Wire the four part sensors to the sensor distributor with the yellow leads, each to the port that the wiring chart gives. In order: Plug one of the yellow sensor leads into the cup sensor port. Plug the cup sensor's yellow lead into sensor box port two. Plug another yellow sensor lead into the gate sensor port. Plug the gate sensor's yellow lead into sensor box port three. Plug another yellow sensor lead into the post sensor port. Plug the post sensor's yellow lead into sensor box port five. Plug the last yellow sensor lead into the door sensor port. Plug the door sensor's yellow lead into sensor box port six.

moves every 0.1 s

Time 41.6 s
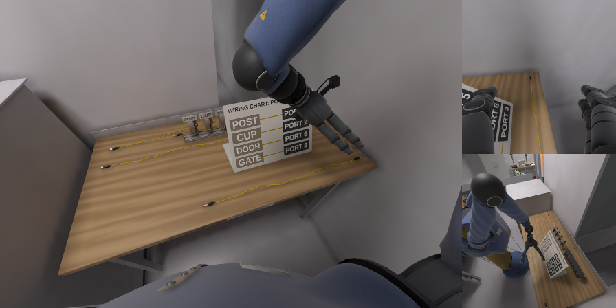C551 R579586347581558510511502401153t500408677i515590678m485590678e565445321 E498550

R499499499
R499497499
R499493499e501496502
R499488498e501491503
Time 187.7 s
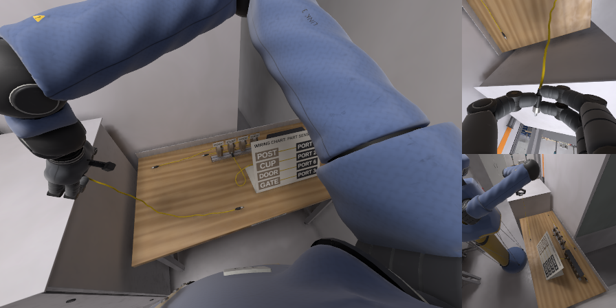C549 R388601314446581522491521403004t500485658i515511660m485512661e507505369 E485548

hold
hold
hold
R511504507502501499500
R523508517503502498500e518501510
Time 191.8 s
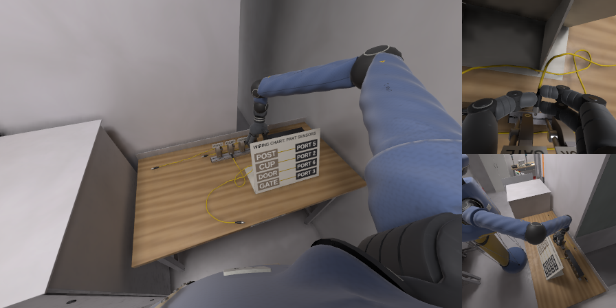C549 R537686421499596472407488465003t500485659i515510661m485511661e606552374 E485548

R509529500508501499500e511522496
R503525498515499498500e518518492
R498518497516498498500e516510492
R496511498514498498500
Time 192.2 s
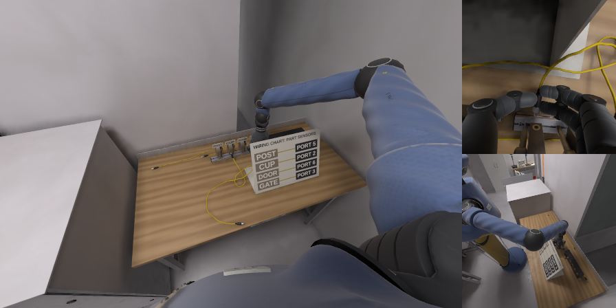C549 R540698422501599488407496464003t500485659i515510660m485511661e612559371 E485548

R496504499509499499500
hold
hold
R500499499
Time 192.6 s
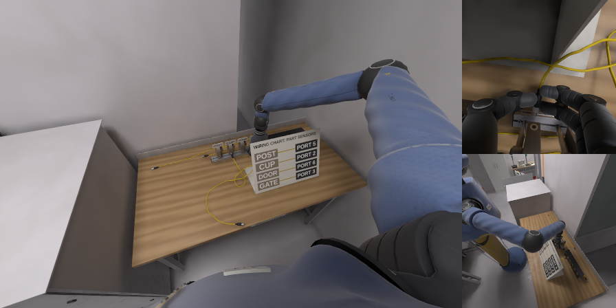C549 R539699422502600495407500463003t500485659i515510660m485511661e614559371 E485548

hold
hold
R499497499
hold
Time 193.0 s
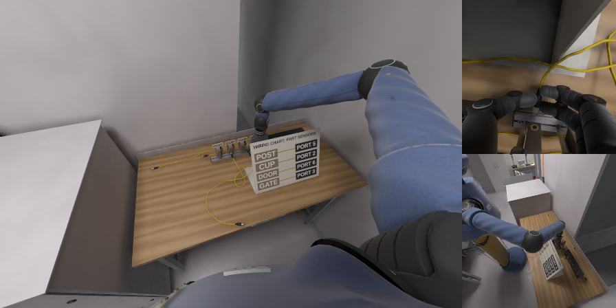C549 R539699423502600495407500463003t500485659i515510660m485511661e614559370 E485548

hold
hold
R498498501t500514492i500489494m500488494
R497498503t500515491i500488493m500487493
R497498504
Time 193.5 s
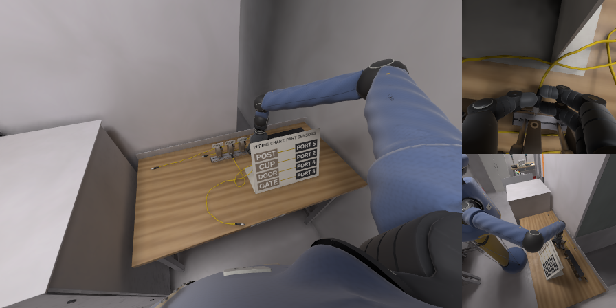C549 R539699424502600495407500463003t500485659i515510661m485511661e613559371 E485548

R497498504i500487493
R497498504
R497498504
R497498504m500487493
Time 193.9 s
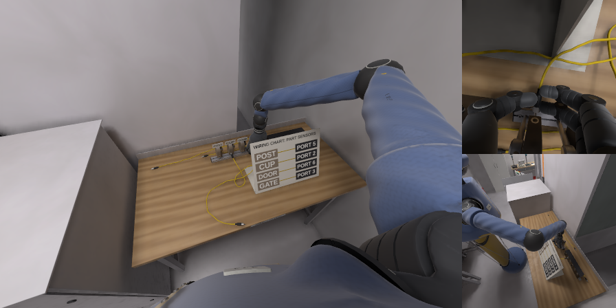C549 R538699426502600495407500463003t500485659i515510661m485511661e612560372 E485548

R497498504
R497498504
R497498504
R498497503
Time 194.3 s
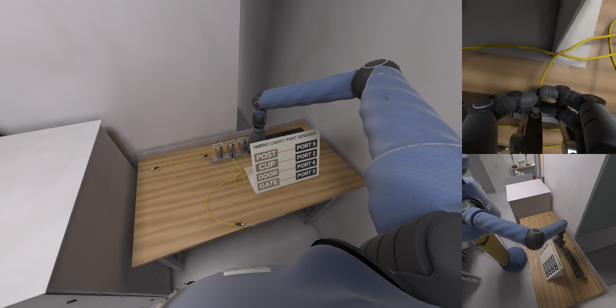C549 R537699428502600495407500463003t500485659i515510661m485511660e610560372 E485548

R498497502
R498497502
hold
hold
hold
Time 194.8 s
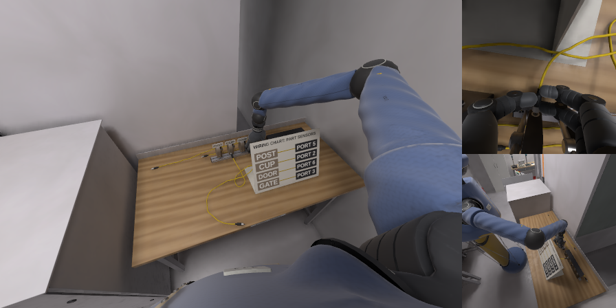C549 R537699429502600495407500463003t500485659i515510661m485511661e609560373 E485548

R499496502
R499495503
R498495504
R497495504
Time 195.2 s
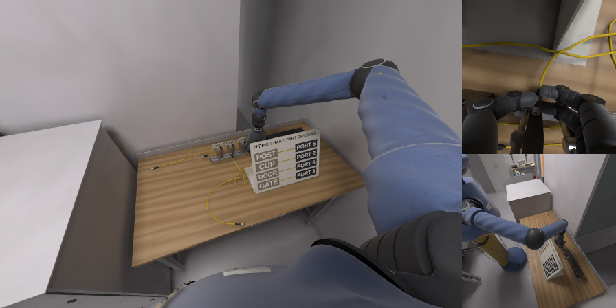C549 R537699429502600495407500463003t500485660i515510661m485511661e609560373 E485548

R497495505
R497495506
R497496507
R496496507
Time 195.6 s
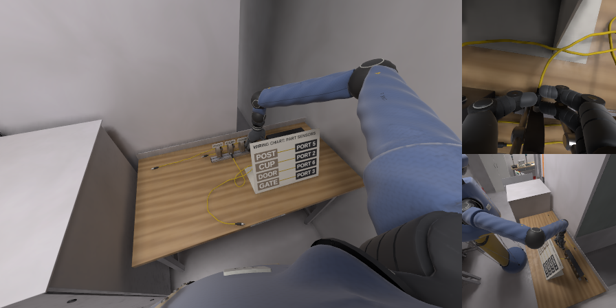C549 R536698431502600495407500463003t500485660i515509661m485511661e608560374 E485548

R497496505
R497496505
hold
hold
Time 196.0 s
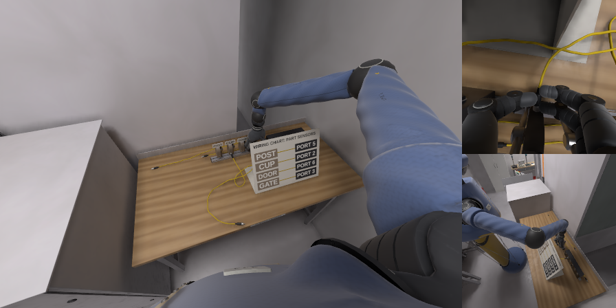C549 R536698431502600495407500463003t500485660i515509661m485511661e608560374 E485548

hold
R498496503
R498496502
R499496500
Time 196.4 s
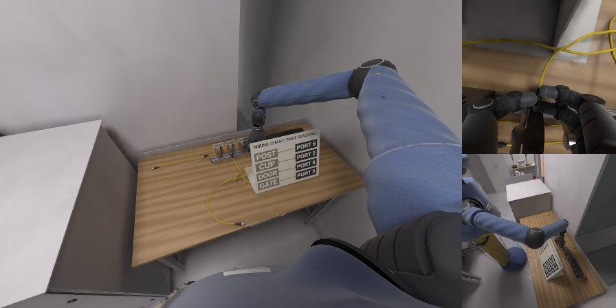C549 R536698431502600495407500463003t500485660i515509661m485511661e608560374 E485548

R499496499
Rt500516489m500486492
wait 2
R499498498
hold
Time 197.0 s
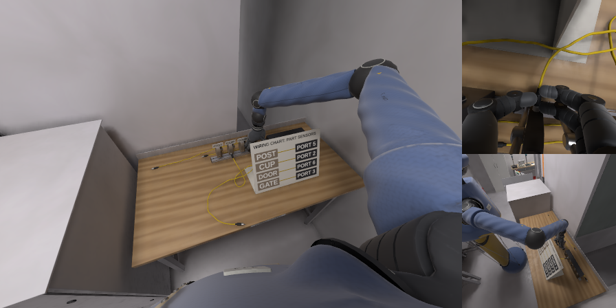C549 R536698430502600495407500463003t500485660i515509661m485511661e609560373 E485548

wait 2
Rt500515490m500487493
Rt500508494i500496495m500495495
Rt500498497i500507498m500505498
Rt500492500i500511499m500510499
Rt500491501i500512501m500511500
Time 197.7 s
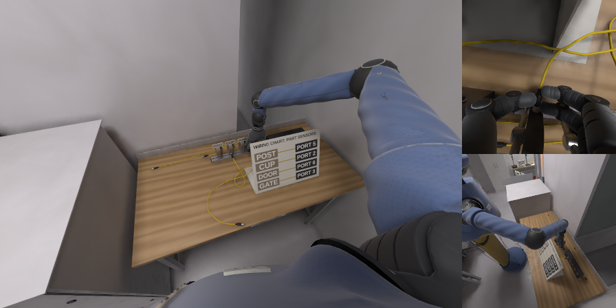C549 R536698430502600495407500463010t500483658i515515659m485515659e609560373 E485548

R500498499t500494501i500507501m500507501
hold
Rt500500499
hold
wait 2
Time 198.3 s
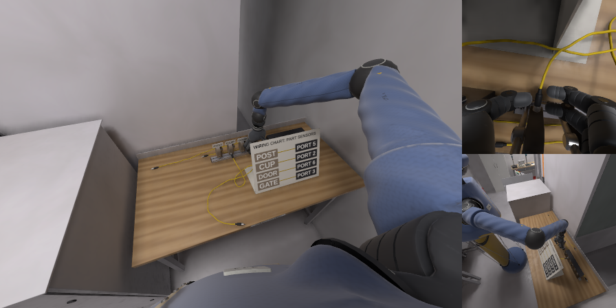C549 R537698430502600495407500463022t500477658i515522660m485522660e609560373 E485548

R500484498499499499500t500499500i500501500m500501500
R502471498497498497500
R505467498495496495500
R505469497494493494500
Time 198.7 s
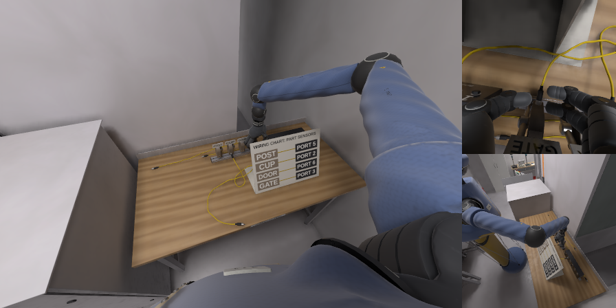C549 R538689430505600492409502460024t500476658i515522660m485522660e608555373 E485548

R502467495494488495500e482478507
R498462493495483497500e484468505
R495456490496479499500e487460502
R493453489497477501500e494461498
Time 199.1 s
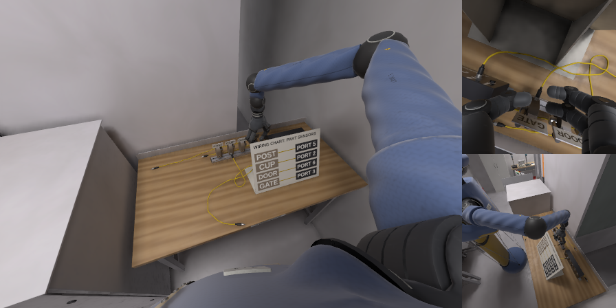C550 R539674427512599488421502439024t500476658i515522660m485522660e604541374 E485548

R491451488498475502500e500466495
R490450487499472502500e503468493
R489451486499471503500e504469492
R488454485499471503500e503471492
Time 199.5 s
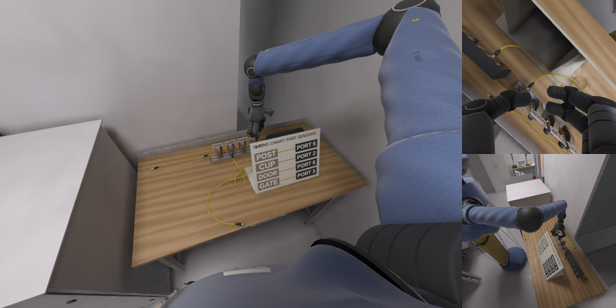C549 R535653422512599492452499412024t500476658i515522660m485522660e606525371 E485548

R489459483499472502500
R489464481499472502500
R489471479498472502500
R490477477498471502500
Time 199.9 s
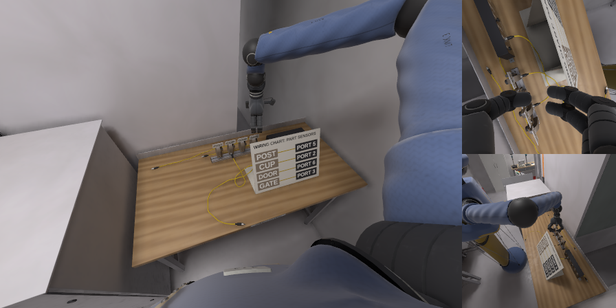C549 R530638414511599497494498400024t500476658i515522660m485522660e609515367 E485548

R490483474499471502500e507487492
R490488472499472502500e506489493
R490493470499472502500e507493494
R490497469499472501500
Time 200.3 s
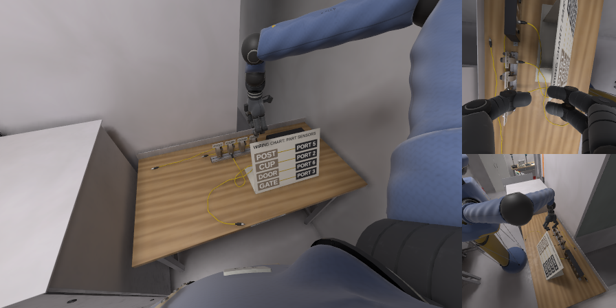C549 R526633403509600501537497407024t500476658i515522660m485522660e612509363 E485548

R491498469499472501500
R490498469498472502500
R490499468498472502500
R490499468498471501500e504497497
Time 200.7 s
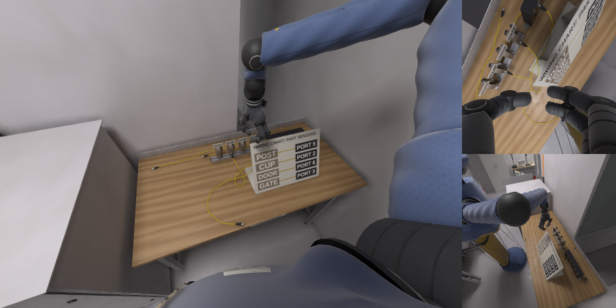C549 R522633390506600503573497432024t500476658i515522660m485522660e614508362 E485548

R490498468498471501500e502496497
R489498468497472502500e503498497
R490499468497472502500
R490499468497472502500e505506500
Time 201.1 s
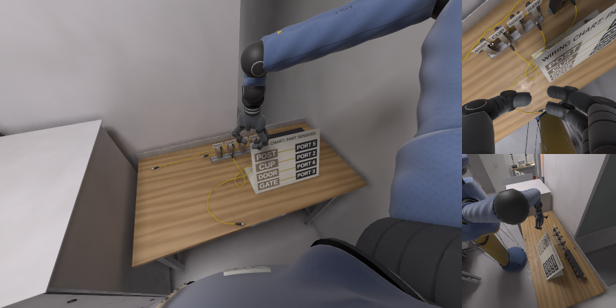C549 R518633376503600502595498470024t500476658i515522660m485522660e614505361 E485548

R490501467497472502500e505512502
R491505467497472502500e504511502
R491510467497472502500e501509503
R492513467498472502500e499510505
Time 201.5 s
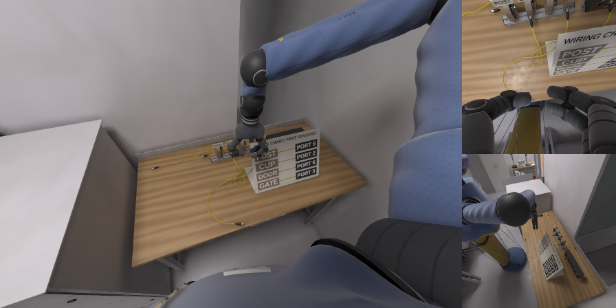C549 R514635363500600500599500513024t500476658i515522660m485522660e613508362 E485548

R493518466499471502500e498514507
R494522466499471502500e496516508
R495527466498472502500e494519509
R495531465499472502500
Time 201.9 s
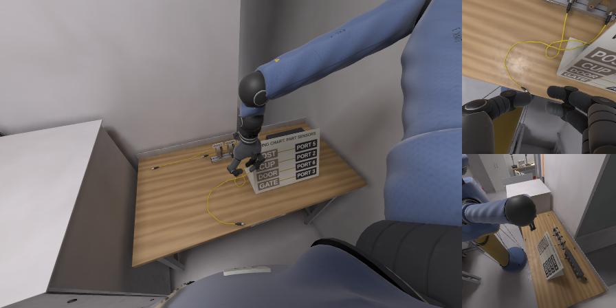C549 R512646348498600498584503554024t500476658i515522660m485522660e609514367 E485548

R496535465500472502500
R497538465500472502500
R497540466500472502500e486535515
R498541467500473502500e484536514
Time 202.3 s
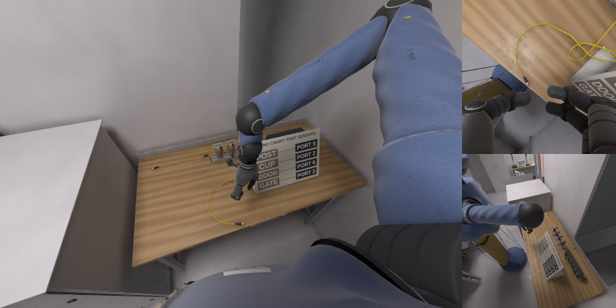C549 R510663334497600497553504585024t500476658i515522660m485522660e600527374 E485548

R498542468500473501500
R498542469501474501500
R499540474502476501500
R499537479502479500500e483540507
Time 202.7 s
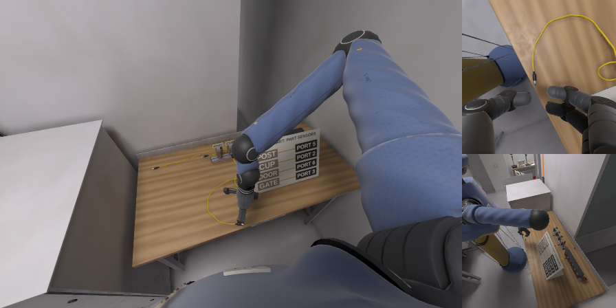C549 R510682322498600497516504599024t500476658i515522660m485522660e588546381 E485548

R500533485502483499500e488539505
R500528491503486498500e497543502
R500517495502491499500e504532497
R500505497
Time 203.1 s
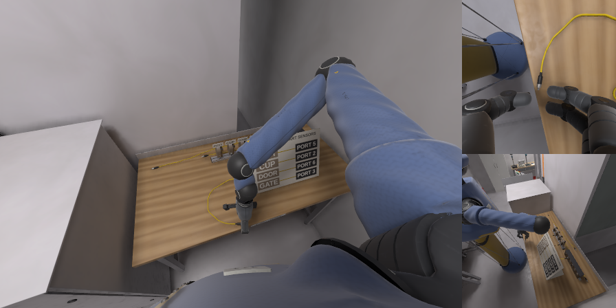C549 R510694317500600499495501600024t500476658i515522660m485522660e583562382 E485548

hold
hold
hold
hold
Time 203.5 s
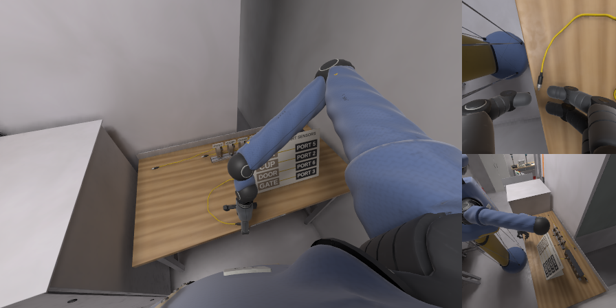C549 R510695317500600500495500600024t500476658i515522660m485522660e584563382 E485548

R499500500
R499500500
hold
hold
R495508499501502500500
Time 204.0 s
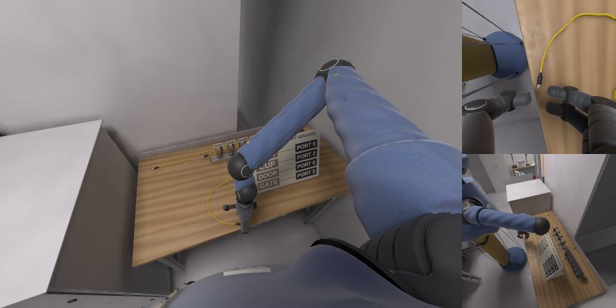C549 R510695318500600500495500600024t500476658i515522660m485522660e584563382 E485548

R491518499501505500500
R491524499500506499500
R492524499500505499500
R494521498501503500500
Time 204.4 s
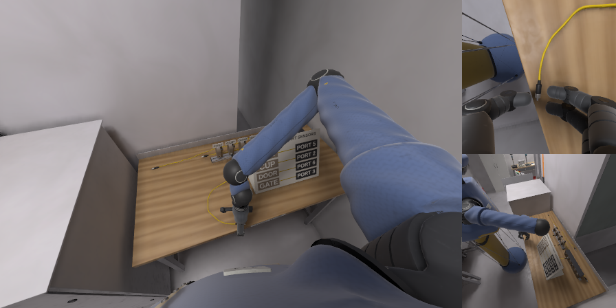C549 R507705318501600500502500600024t500476658i515522660m485522660e579572382 E485548

R497517499501502501500
R499513498e506510497
R500510499
R499507498
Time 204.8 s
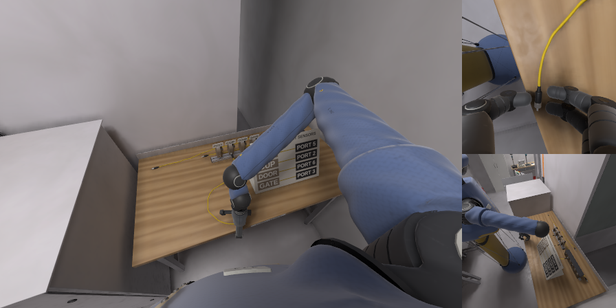C549 R506711318500600500504500600024t500476658i515522660m485522660e579577382 E485548

R499506498
R499504499
R499503500
hold
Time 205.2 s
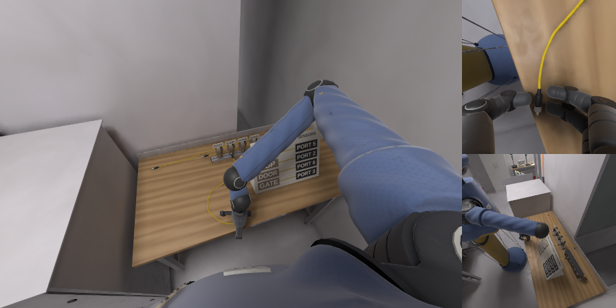C549 R506714318500600500504500600024t500476658i515522660m485522660e579579381 E485548

hold
hold
R499497498
R498496498
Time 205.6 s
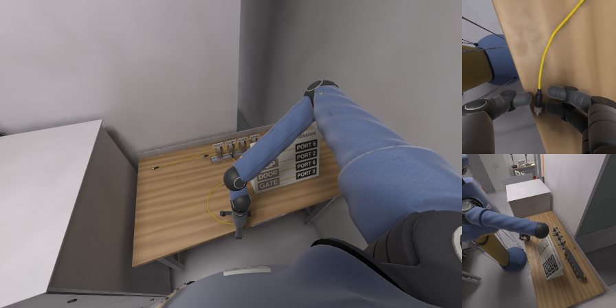C549 R506713318500600500504500600024t500476658i515522660m485522660e579579381 E485548

hold
R498500499
R499501499
R499501499
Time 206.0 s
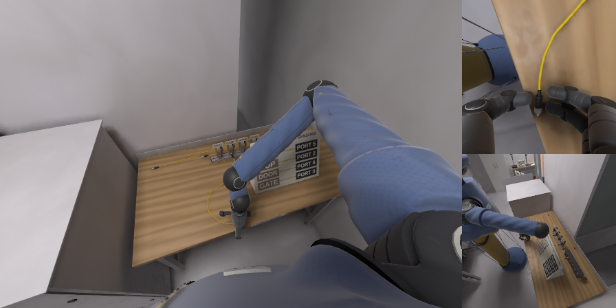C549 R506714318500600500504500600024t500476658i515522660m485522660e579579381 E485548

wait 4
R499500499
hold
R500500498
hold
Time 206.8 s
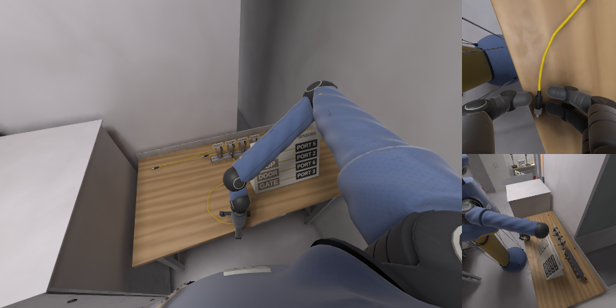C549 R506714318500600500504500600024t500476658i515522660m485522660e579579381 E485548

hold
R499500499t500505500i500495500m500495500
hold
hold
Rt500503500i500496500m500495500
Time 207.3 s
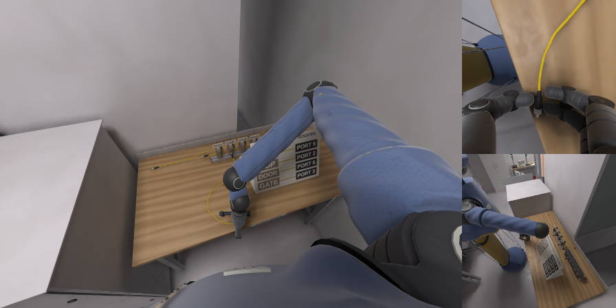C549 R505714318500600500504500600015t500481658i515518660m485518660e579579381 E485548

Ri500496501
Rt500503501i500496501m500496501
Rt500503500i500495500m500496500
R500501498t500499500i500495500m500499500
